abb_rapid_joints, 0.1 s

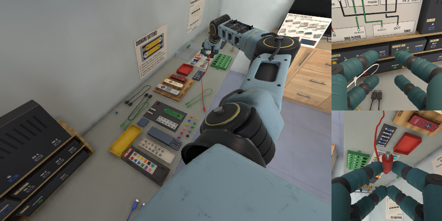R joints 44 99 -53 58 82 -52 -59, 349 -843 1148, 28 -55 -79, 89 46 0, 7, tips 18 -11 131, 19 13 131, -19 6 130, -19 -6 130. L joints 51 132 -105 140 -104 -30 -94, 343 402 1106, 94 -17 -31, -17 -98 0, 20, tips 19 18 131, 19 -18 131, -19 -18 131, -19 19 131. Torso joints 821. Base. Head -54 49. Camera 97 -65 1519, 38 -54 -75, -81 -58 0
T_ROB_R: MoveAbsJ [44.4,99.3,-53.0,58.5,81.7,-52.4,-59.2], vmax, fine, tool0;
T_ROB_R: g_MoveTo 7.3;
T_ROB_R: Set_thumb [18.5,-10.7,130.6];
T_ROB_R: Set_index [18.6,12.7,131.0];
T_ROB_R: Set_middle [-18.6,6.5,130.3];
T_ROB_R: Set_ring [-18.6,-5.7,130.3];
T_ROB_L: MoveAbsJ [51.2,132.1,-104.9,139.9,-104.3,-29.8,-93.9], vmax, fine, tool0;
T_ROB_L: g_MoveTo 19.8;
T_ROB_L: Set_thumb [18.5,17.9,130.9];
T_ROB_L: Set_index [18.6,-18.1,131.0];
T_ROB_L: Set_middle [-18.6,-18.2,130.8];
T_ROB_L: Set_ring [-18.6,18.6,130.8];
Set_torso [821.1];
Set_base [0.0,0.0,0.0];
Set_head [-54.3,48.7];

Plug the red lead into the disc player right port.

T_ROB_R: MoveAbsJ [44.9,99.2,-51.7,58.2,81.0,-53.8,-59.8], vmax, fine, tool0;
T_ROB_R: g_MoveTo 0.0;
T_ROB_R: Set_thumb [18.5,-6.3,128.8];
T_ROB_R: Set_index [18.6,4.7,128.1];
T_ROB_R: Set_middle [-18.6,0.0,127.6];
T_ROB_R: Set_ring [-18.6,0.5,127.4];
T_ROB_L: MoveAbsJ [50.4,133.7,-103.3,140.7,-105.0,-29.4,-92.1], vmax, fine, tool0;
T_ROB_L: g_MoveTo 19.4;
T_ROB_L: Set_thumb [18.5,18.0,130.9];
T_ROB_L: Set_index [18.6,-17.8,131.3];
T_ROB_L: Set_middle [-18.6,-18.9,130.9];
T_ROB_L: Set_ring [-18.6,18.9,130.8];
Set_torso [845.2];
Set_base [0.1,0.0,0.0];
